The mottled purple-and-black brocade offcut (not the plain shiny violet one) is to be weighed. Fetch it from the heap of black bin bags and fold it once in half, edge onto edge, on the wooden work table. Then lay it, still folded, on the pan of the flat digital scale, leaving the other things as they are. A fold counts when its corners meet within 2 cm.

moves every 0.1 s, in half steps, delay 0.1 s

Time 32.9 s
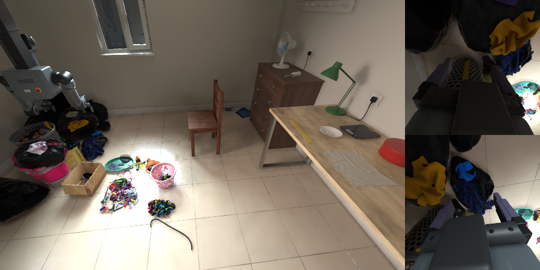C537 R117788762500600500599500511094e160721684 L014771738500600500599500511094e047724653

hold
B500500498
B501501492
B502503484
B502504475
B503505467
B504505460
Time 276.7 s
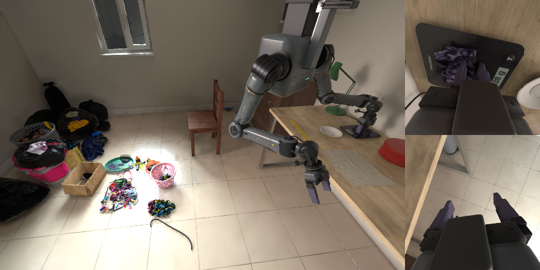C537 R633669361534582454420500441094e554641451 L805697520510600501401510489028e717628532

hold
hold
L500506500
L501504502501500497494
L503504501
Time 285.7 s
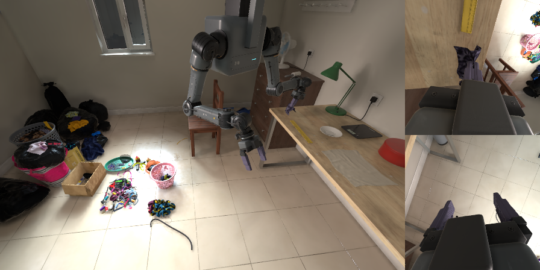C537 R566652391534582454420500441094e487623481 L690679586474597498404474493002e630622548

L484546504500500509500
L503538501500500504500
L517526502499500498500
L527516503501500493500
L530514504502500492500
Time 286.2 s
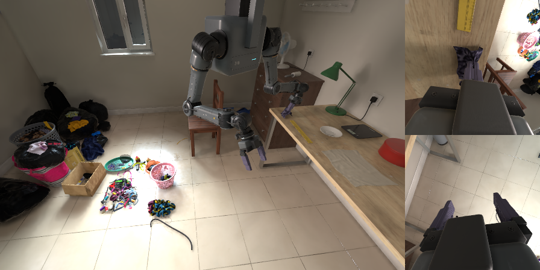C537 R566652391534582454420500441094e487623481 L691688587472596498404472493002e629621556

L531516503501500490500
L530516504499500487500
L523514504499500487500
L517510502501500490500
L510506501
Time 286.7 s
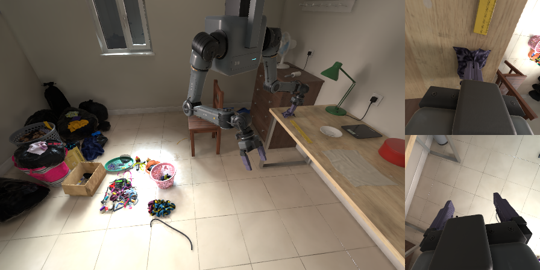C537 R566652391534582454420500441094e487623481 L698692587482598499402482492002e629620562

hold
hold
hold
L504504500500500496500
L511506499500500491500
L513510502501500486500
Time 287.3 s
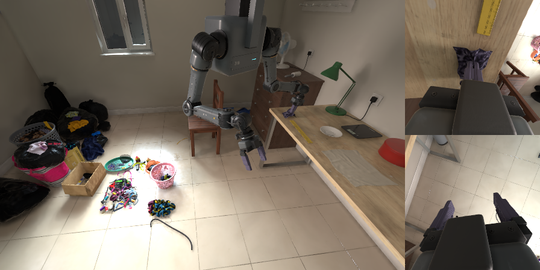C537 R566652391534582454420500441094e487623481 L699693587485599499401485492002e628620563

L514514501502500483500
L512516500501500486500
L510516501500500488500
L507518501500500491500
L503520501500500491500
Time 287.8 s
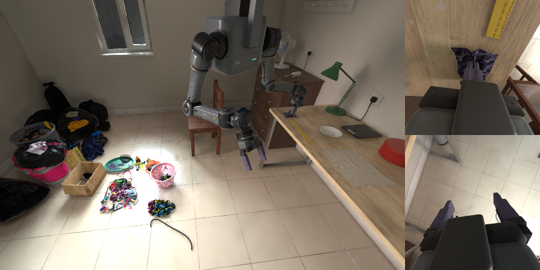C537 R566652391534582454420500441094e487623481 L702697588497600500400497492002e624621567

L503518501
L500518500
L502514499
L500512500
hold
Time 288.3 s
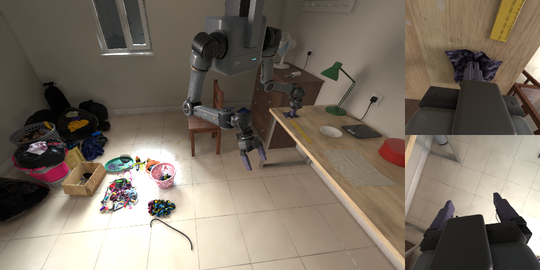C537 R566652391534582454419500441094e487623481 L703701587500600500400500492002e623620570

hold
hold
hold
L500502500
L500504500
L500506500
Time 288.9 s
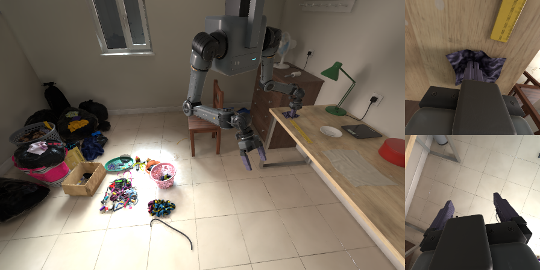C537 R566652391534582454419500441094e487623481 L703702588500600500400500492002e623620570

L500506500
L499508498499500498512
L497508499
L495508498500500500500
hold
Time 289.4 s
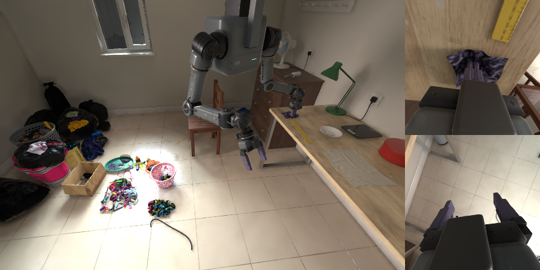C537 R566652391534582454419500441094e487623481 L703702588501600500400501492002e623620570

L496506497
L495504498
L495502498500500500510
L495504498
L496506497
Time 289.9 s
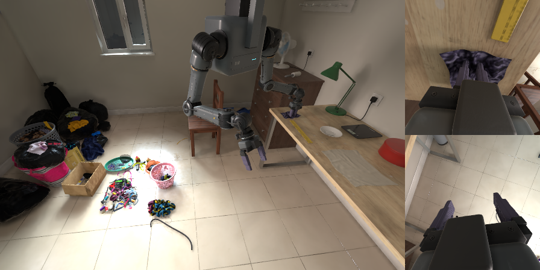C537 R566652391534582454420500441094e487623481 L703702588501600500400501492023e622620570

L496508497
L495508498498500501510
hold
hold
hold
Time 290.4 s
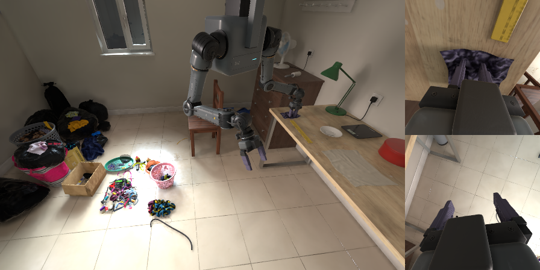C537 R566652391534582454419500441094e487623481 L703702588500600500400500492033e623620570

L492506498500500500511
hold
hold
L495508498
L495508498500500500510
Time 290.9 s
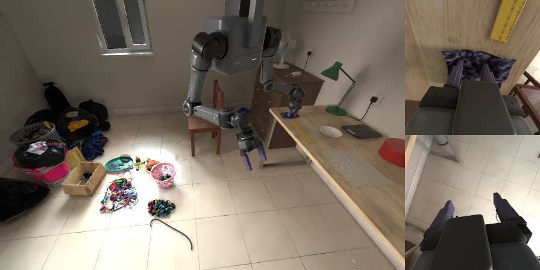C537 R566652391534582454420500441094e487623481 L702702588500600500400500492044e622620570

hold
L492506498
hold
L495508498500500500510
hold
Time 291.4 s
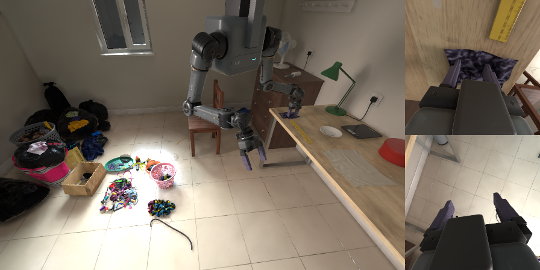C537 R566652391534582454419500441094e487623481 L702702588500600500400500492063e622620570

hold
L494506497
L492506498500500500511
hold
L495508498
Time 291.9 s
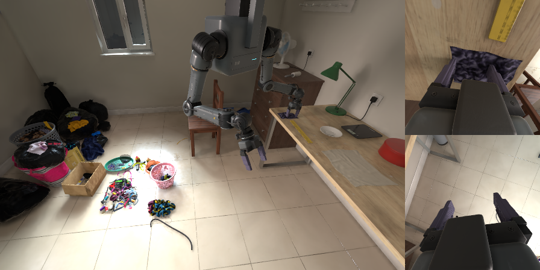C537 R566652391534582454419500441094e487623481 L702702588500600500400500492074e621621570

hold
hold
hold
L495506498
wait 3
L497492499
L496482497
L499468498
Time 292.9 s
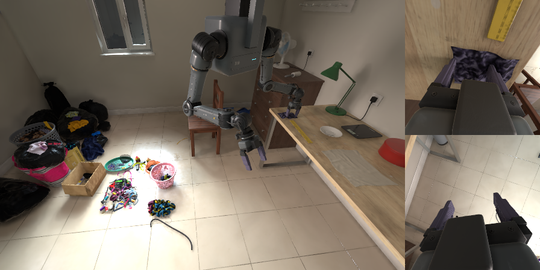C537 R566652391534582454419500441094e487623481 L701700587500600500400500492074e621621569

L502460499499500498466
L502454495
L498454485
L496456472
L497460465
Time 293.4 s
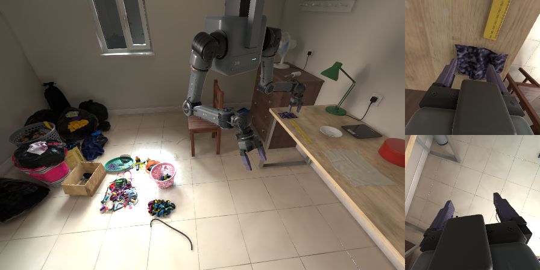C537 R566652391534582454419500441094e487623481 L701688584501600500400501492056e621623560

L498466467499500503500
L497474474
L499486487
hold
hold
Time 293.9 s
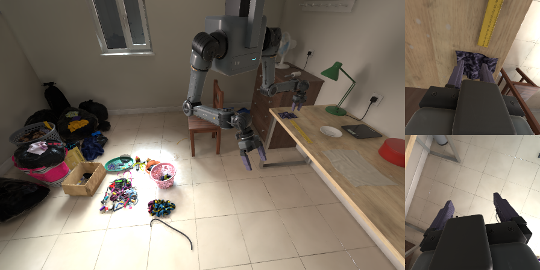C537 R566652391534582454420500441094e487623481 L700682579500600499400500492040e622623552

L500500500
hold
hold
L493510508500500500487
L485520518500498500500
L475528525
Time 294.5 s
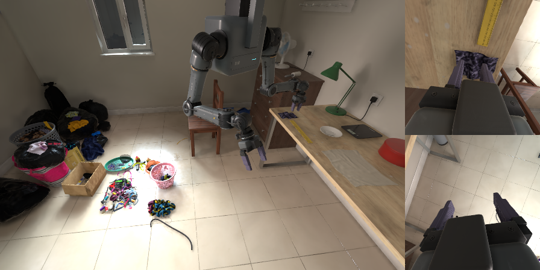C537 R566652391534582454420500441094e487623481 L699684580500600499400500491040e620624553

L472534527502496499500
L473538529
L476538527500498500500
L486534517500498500500
L494532506
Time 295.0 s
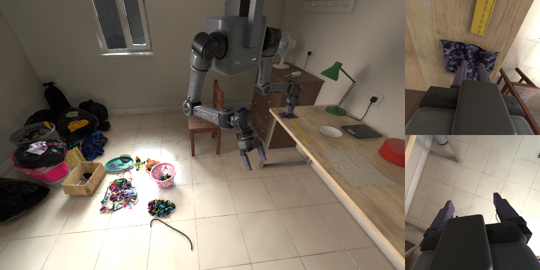C537 R566652391534582454420500441094e487623481 L692694587500600500401500489027e614623562

L498528501
L500526500
L501520502
L500516500
L500512500
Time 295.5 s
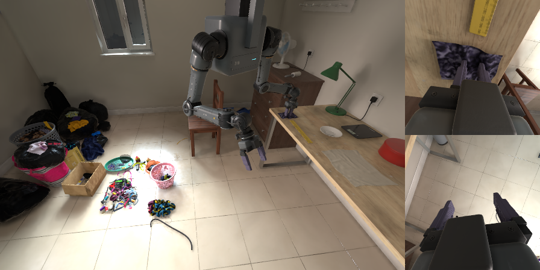C537 R566652391534582454420500441094e487623481 L692701587500600500401500489027e613623567

L500510500
hold
hold
hold
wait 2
L500504500
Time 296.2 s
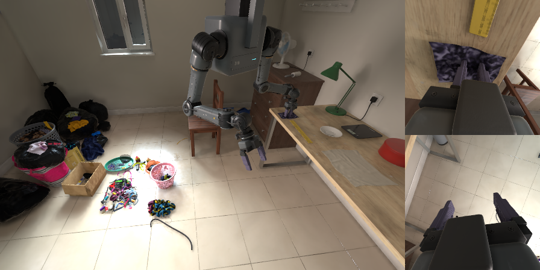C537 R566652391534582454419500441094e487623481 L692702587500600500401500489027e613622568

L500506500
L499508498500500500497
L497508499500500500493
L497506499
hold
L497506499500500500504
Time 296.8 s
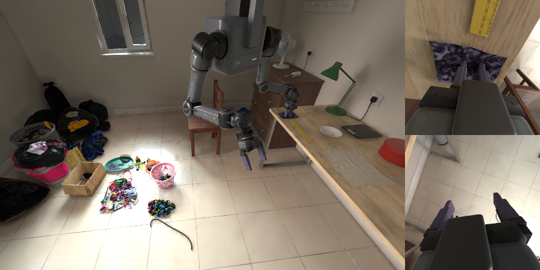C537 R566652391534582454420500441094e487623481 L692702587500600500401500489021e613622568

L497506499500500500497
hold
L497504499500500500492
L497506499
hold
hold
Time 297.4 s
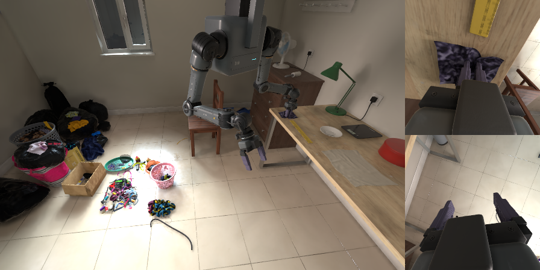C537 R566652391534582454420500441094e487623481 L692702587500600500401500489014e613622568

L497506499500500500495
hold
L497504499500500500497
hold
L497506499500500500495
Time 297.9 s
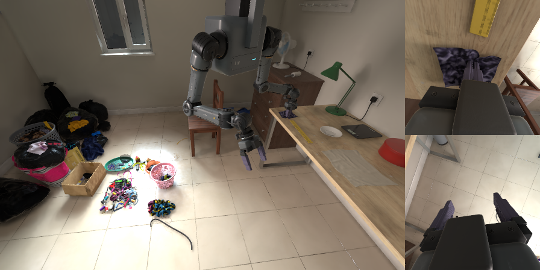C537 R566652391534582454419500441094e487623481 L692702587500600500401500489002e613622568

hold
hold
hold
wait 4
L500488500501500497500
L504476500501500493500
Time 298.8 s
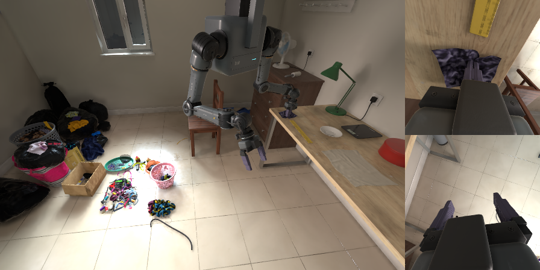C537 R566652391534582454419500441094e487623481 L692702587501600500401501489001e612622568

L513466502501500486500
L518460504502500478500
L521462504504500470500
L523468504504500466500
L523470504505500463500
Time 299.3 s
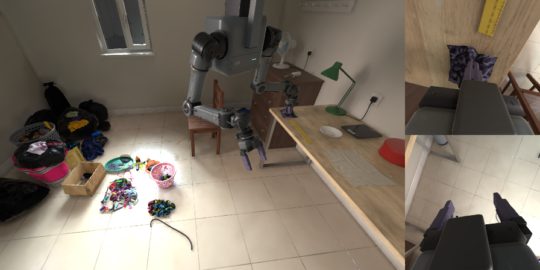C537 R566652391534582454420500441094e487623481 L697692588520598503403520489001e602623569

L527468503504500461500
L529470502504500461500e447492507
L531474503504500461500
L532480505505500463500
L535484506505500463500
